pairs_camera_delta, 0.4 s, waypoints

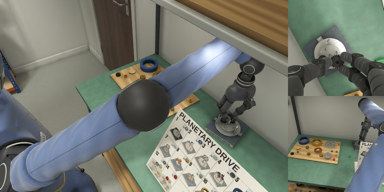R 371 77 914, 2 70 71, -99 11 -7, 14, tips 0 -19 176, 15 18 178, -15 16 177. Base. Camera 844, -2 -71 -71

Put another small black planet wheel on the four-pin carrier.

position x=+0 y=+13 z=+17 rotation rx=-0.1 ry=-0.1 rz=-0.6 grip=-14 thumb thumb_x=+0 thumb_y=+13 thumb_z=-5 index index_x=+0 index_y=-9 index_z=-3 middle middle_x=+0 middle_y=-8 middle_z=-3
